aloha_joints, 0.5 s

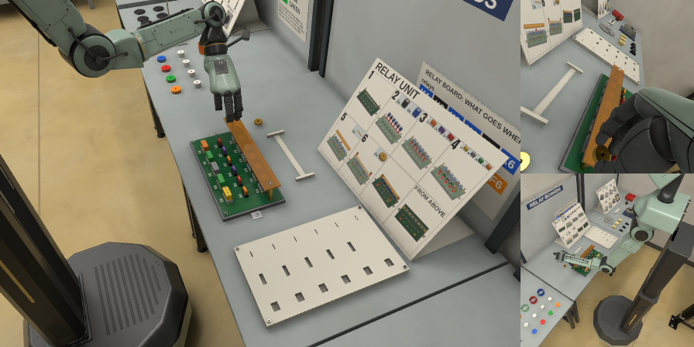R joints -17 16 76 -34 -108 111, 547 21 92, 0 0 -100, -18 -98 0, 18, tips 17 38 148, 32 75 151, 7 74 150, -14 52 67. Torso joints 813. Base. Camera 228 -876 784, 30 64 -71, 91 -42 -1
[-0.299, 0.279, 1.328, -0.593, -1.879, 1.946, 0.16, 0.017, 0.038, 0.148, 0.032, 0.075, 0.151, 0.007, 0.074, 0.150, -0.014, 0.052, 0.067, 0.813, 0.000, 0.000, 0.000]

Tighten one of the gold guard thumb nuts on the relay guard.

[-0.309, 0.124, 1.538, -0.647, -1.640, 1.512, 0.25, 0.018, 0.033, 0.149, 0.031, 0.081, 0.149, 0.008, 0.079, 0.150, -0.014, 0.051, 0.073, 0.813, 0.000, 0.000, 0.000]
